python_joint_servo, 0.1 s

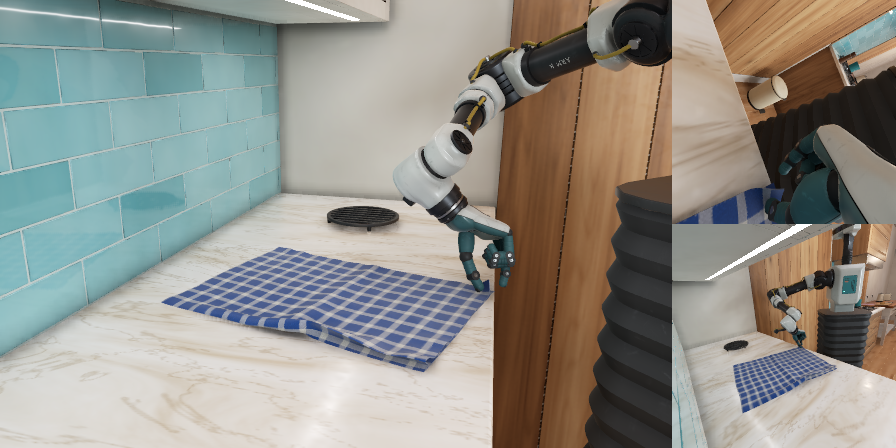R joints -31 75 125 102 -90 -143, 153 -327 19, 2 34 -94, -96 26 7, 17, tips 15 25 125, 16 69 125, 6 44 74, -10 40 66, -21 39 59. Torso joints 459. Camera 825 321 376, -47 -84 -27, -87 49 0
arm.servo_j([-0.548, 1.301, 2.173, 1.777, -1.564, -2.498])
arm.gripper.move(0.017)
arm.move_thumb(0.015, 0.025, 0.125)
arm.move_index(0.016, 0.069, 0.125)
arm.move_middle(0.006, 0.044, 0.074)
arm.move_ring(-0.010, 0.040, 0.066)
arm.move_little(-0.021, 0.039, 0.059)
torso.move(0.459)

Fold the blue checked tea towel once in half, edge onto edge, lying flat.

arm.servo_j([-0.566, 1.343, 2.182, 1.801, -1.527, -2.503])
arm.move_thumb(0.015, 0.025, 0.124)
arm.move_index(0.015, 0.069, 0.125)
arm.move_little(-0.021, 0.040, 0.059)
